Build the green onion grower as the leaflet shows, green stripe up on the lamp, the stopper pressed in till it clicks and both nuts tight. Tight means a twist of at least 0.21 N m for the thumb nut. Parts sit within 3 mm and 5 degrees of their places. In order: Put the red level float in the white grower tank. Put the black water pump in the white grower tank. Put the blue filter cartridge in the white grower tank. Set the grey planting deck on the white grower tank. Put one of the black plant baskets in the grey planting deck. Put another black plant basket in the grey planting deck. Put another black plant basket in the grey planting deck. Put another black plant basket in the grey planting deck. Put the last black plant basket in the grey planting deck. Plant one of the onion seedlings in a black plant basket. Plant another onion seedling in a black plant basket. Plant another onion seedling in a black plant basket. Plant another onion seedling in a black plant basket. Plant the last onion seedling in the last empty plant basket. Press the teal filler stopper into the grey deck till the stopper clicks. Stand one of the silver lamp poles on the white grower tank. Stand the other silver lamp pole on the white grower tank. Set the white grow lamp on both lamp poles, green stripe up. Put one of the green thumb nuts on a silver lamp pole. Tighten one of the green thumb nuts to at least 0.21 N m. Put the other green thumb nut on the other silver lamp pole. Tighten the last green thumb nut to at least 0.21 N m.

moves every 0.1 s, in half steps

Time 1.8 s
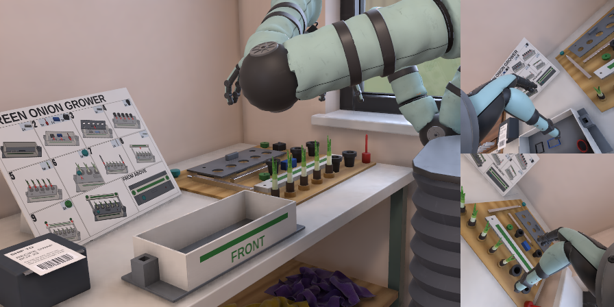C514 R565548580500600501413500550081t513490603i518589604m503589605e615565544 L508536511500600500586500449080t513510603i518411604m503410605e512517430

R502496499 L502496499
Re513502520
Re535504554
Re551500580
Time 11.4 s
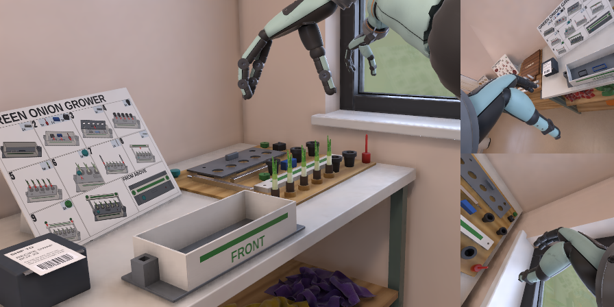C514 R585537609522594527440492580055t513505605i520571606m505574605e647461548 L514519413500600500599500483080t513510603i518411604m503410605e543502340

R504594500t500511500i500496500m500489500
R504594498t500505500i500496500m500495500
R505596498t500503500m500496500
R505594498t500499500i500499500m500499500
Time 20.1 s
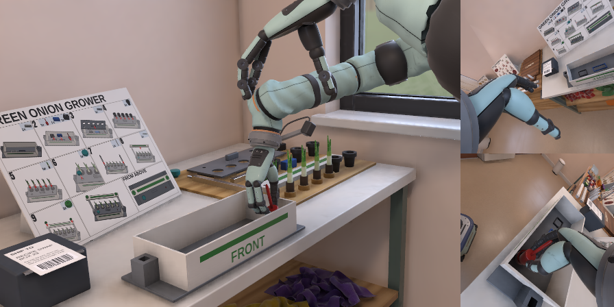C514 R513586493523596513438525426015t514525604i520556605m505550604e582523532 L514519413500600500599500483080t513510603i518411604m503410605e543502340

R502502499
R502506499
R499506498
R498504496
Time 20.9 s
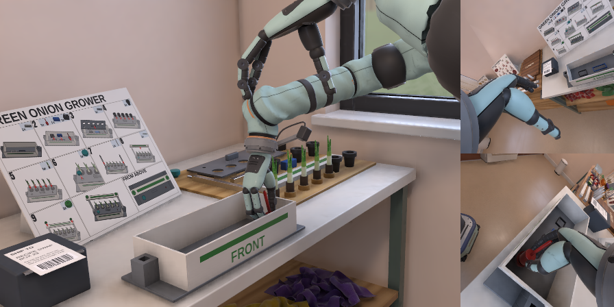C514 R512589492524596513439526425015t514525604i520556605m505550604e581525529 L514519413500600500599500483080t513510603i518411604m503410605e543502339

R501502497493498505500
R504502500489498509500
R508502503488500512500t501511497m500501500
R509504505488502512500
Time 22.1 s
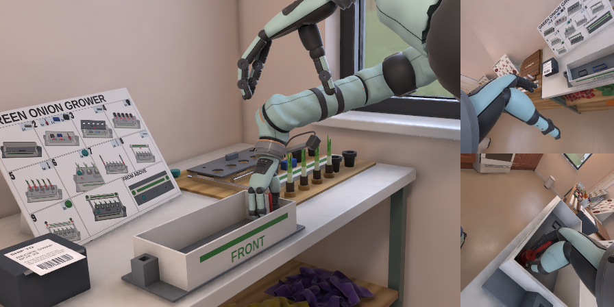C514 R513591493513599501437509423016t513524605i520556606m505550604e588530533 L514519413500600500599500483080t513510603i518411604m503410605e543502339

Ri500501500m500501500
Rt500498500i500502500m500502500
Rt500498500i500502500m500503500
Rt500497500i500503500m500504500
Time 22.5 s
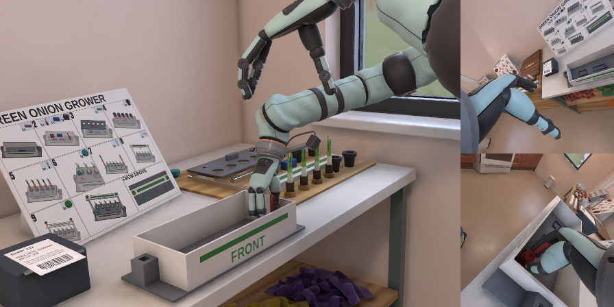C514 R513591493513599501437509423021t512522605i520558606m505553604e588530533 L514519413500600500599500483080t513510603i518411604m503410605e543502340

Rm500504501
Ri500501500m500504501
Ri500499500m500503501
hold
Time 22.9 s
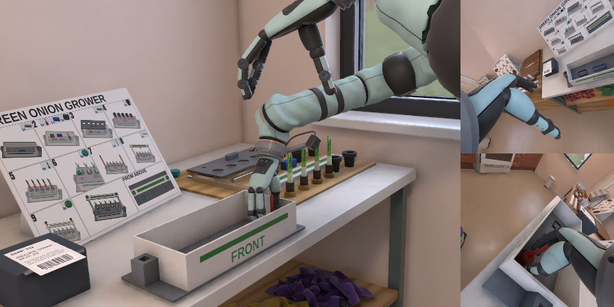C514 R513591493513599501437509423025t512520605i520559606m505557605e588530533 L514519413500600500599500483080t513510603i518411604m503410605e543502340

R502484499m500502501
R502460499
R501434497
R500412496
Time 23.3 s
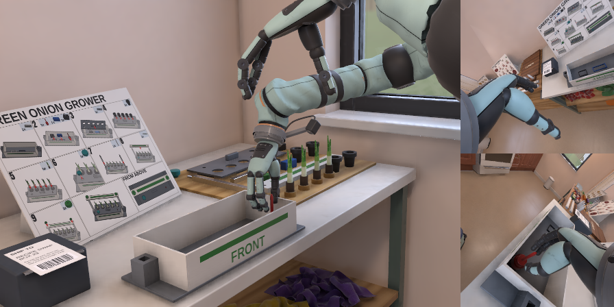C514 R513581493512599501437509423026t512520605i520558606m505558606e588526536 L514519413500600500599500483080t513510603i518411604m503410605e543502340

R501402497
R502404499
R504420498
R504446500
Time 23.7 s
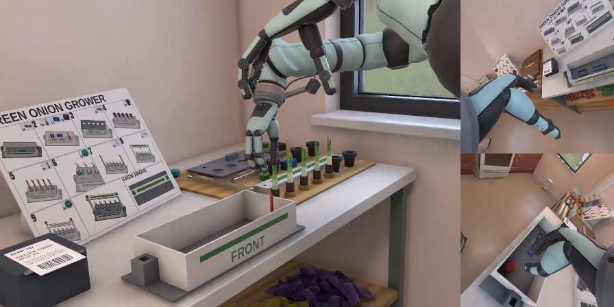C514 R513562493512599501437509423026t512520605i520558606m505558606e587516540 L514519413500600500599500483080t513510603i518411604m503410605e543502339

R503470501
hold
hold
R502496499
hold
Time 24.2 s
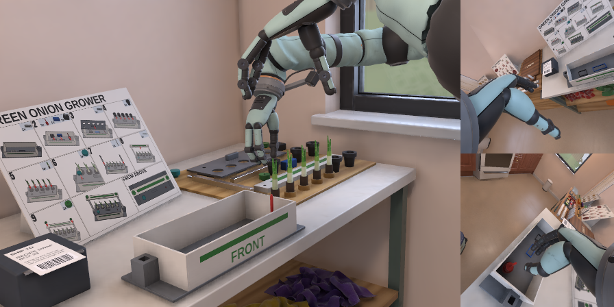C514 R513560493513599501437509423026t512520605i520558606m505558606e587514540 L514519413500600500599500483080t513510603i518411604m503410605e543502340

B502498502
B510490509
B520479518
B528470525
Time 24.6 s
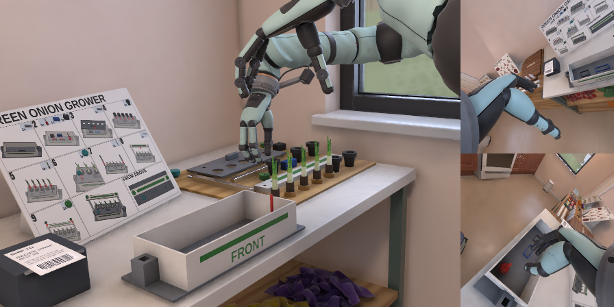C514 R509559493512599502439509421026t512520605i520558606m505558606e580514544 L512518413499600501599501486080t513510603i518411604m503410605e542502342

B535464531
B539460535
B539460535
B537462532
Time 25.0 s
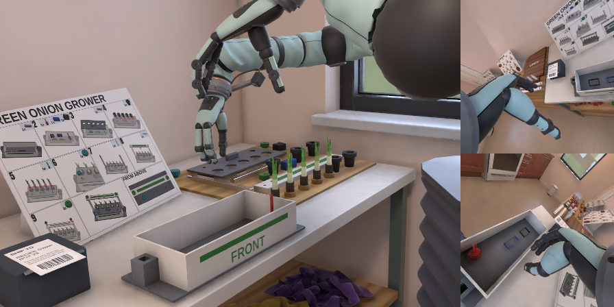C514 R486561502513599502447509415026t512520605i520558606m505558606e554514557 L498519423500600500600500496080t513510603i518411604m503410605e536502353

B531468527
B522477520
B512488511
hold
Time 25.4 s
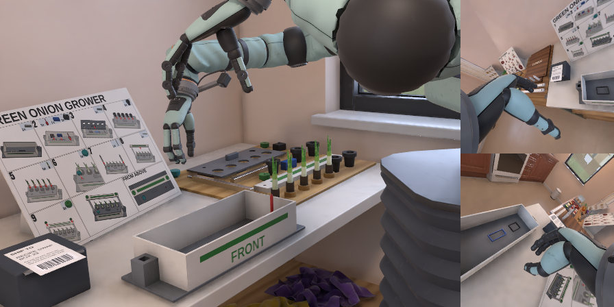C514 R473561504513599503453509412026t512520605i520558606m505558606e538514564 L489519426500600500600500503080t513510603i518411604m503410605e533502358

hold
R507494495500500500500
hold
hold
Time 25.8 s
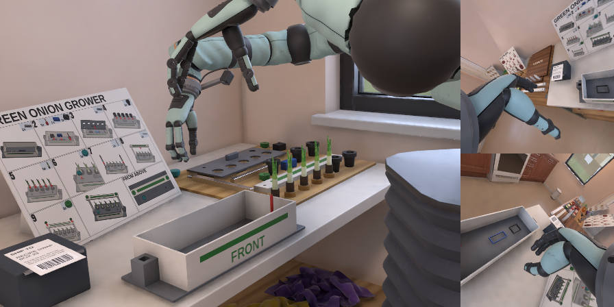C514 R475560503512599503453509412026t512520605i520558606m505558606e538514564 L491518424500600500600500502080t513510603i518411604m503410605e533502359

hold
hold
hold
hold
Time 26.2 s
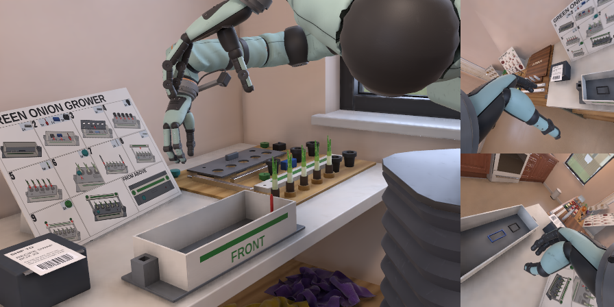C514 R474560504513599503453509412026t512520605i520558606m505558606e538514564 L490519425500600500600500503080t513510603i518411604m503410605e532502359

hold
R507488516501506502500t500495500i500505500m500505500
R514478536501514502500t500494500i500506500m500506500
R523480562502524504500
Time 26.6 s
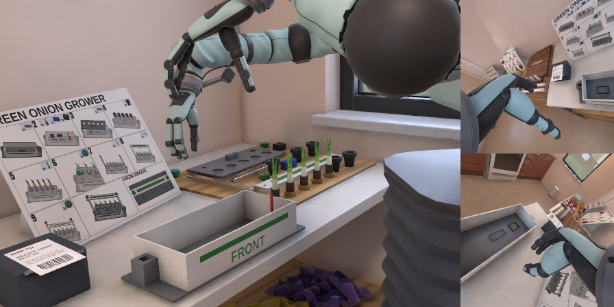C514 R475558507512599503448509415032t512517605i520562606m505562606e540512568 L490519425500600500600500502080t513510603i518411604m503410605e532502359

R532486582500528504500
R539488592500530504500
R538492597502532504500
R538494597503530503500
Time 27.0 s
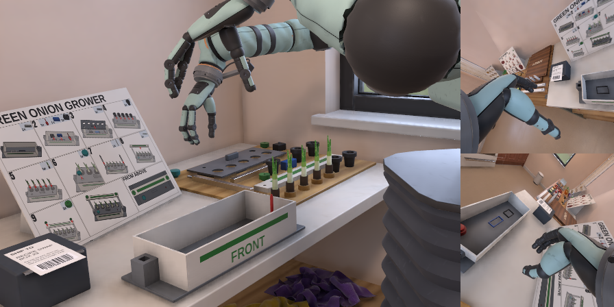C514 R482556527508600501430507429037t512514605i520564606m505564606e556506581 L491518425500600500600500502080t513510603i518411604m503410605e533502358

R538494597503530503500
R538494597503530503500
R540494596503530503500
R539492594503530503500
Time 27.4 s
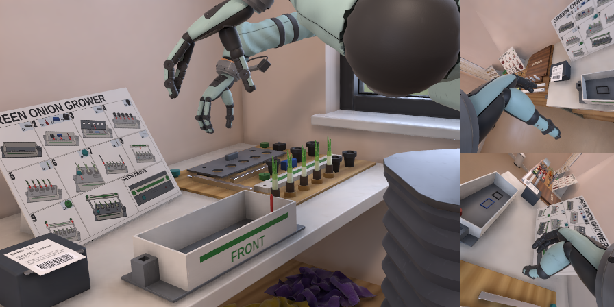C514 R491555549506600502415506448037t512514605i520564606m505564606e573495589 L490519425500600500600500502080t513510603i518411604m503410605e532502359

R539492592503530503500
R539494592503530503500
R539496592505532502500
R537494593505532502500
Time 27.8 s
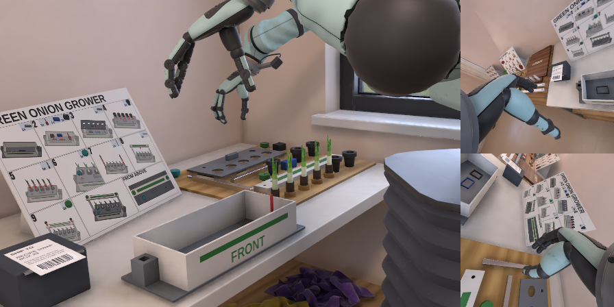C514 R499555570504600503405505470037t512514605i520564606m505564606e585482590 L491518425500600500600500502080t513510603i518411604m503410605e533502359

R536492596505530502500
R536494596505530502500
R538498597505532502500
R538496597505532502500
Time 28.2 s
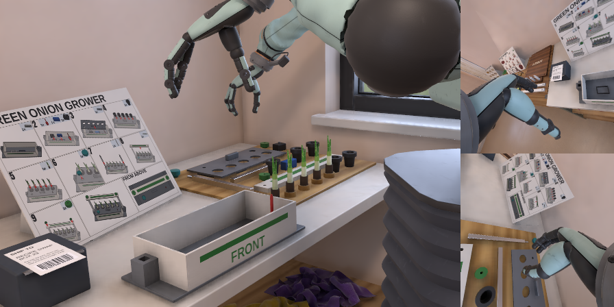C514 R506554592503600505400504493037t512514605i520564606m505564606e590471588 L490519425500600500600500502080t513510603i518411604m503410605e532502359

R540494596506530499500
R540492596506530499500
R540492596507530501500
R540494596507530501500
